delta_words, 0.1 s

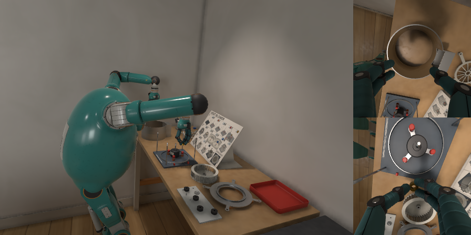R 72 469 1212, 0 100 2, 77 -1 63, 7, tips 0 -12 145, 12 12 147, -12 13 146. L -150 398 1666, 0 100 1, 83 -1 56, 68, tips 0 43 145, 12 -42 147, -12 -42 147. Base. Camera 615, 2 25 97, 100 -8 0

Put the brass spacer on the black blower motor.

R left 18 up 1 away 45 ccw 9 close 7t500507497i500493498m500495499 L right 0 tipaway 0 open 1t500500500i500500500m500499500
